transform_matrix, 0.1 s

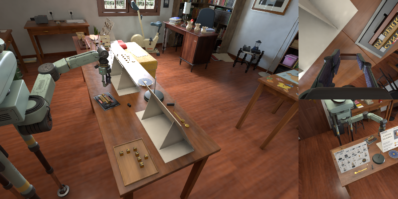R 639 432 74, 0 0 -100, -72 -70 0, 47. Base. Camera 457 -680 746, 37 71 -60, 90 -42 6
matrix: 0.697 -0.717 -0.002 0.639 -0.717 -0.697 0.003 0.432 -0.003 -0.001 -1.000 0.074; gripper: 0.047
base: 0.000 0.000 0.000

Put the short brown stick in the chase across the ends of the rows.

matrix: 0.627 -0.779 -0.004 0.632 -0.779 -0.627 -0.002 0.394 -0.001 0.005 -1.000 0.080; gripper: 0.043
